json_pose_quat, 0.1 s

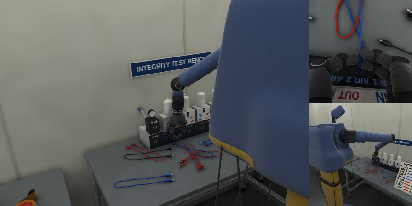R 782 -197 53, 9 0 -100, 8 100 0, 4, tips 0 -16 160, 15 9 160, -15 12 162. Base. Camera -361 719 799, 79 -52 -32, -57 -82 -6
{"arm": {"position": [0.782, -0.197, 0.053], "rotation": [0.045, 0.043, 0.998, 0.000], "gripper": 0.004, "thumb": [0.000, -0.016, 0.160], "index": [0.015, 0.009, 0.160], "middle": [-0.015, 0.012, 0.162]}, "base": [0.000, 0.000, 0.000]}

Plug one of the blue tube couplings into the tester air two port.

{"arm": {"position": [0.785, -0.198, 0.051], "rotation": [0.046, 0.043, 0.998, 0.000], "gripper": 0.000, "thumb": [0.000, 0.005, 0.146], "index": [0.015, -0.006, 0.151], "middle": [-0.015, -0.007, 0.150]}}
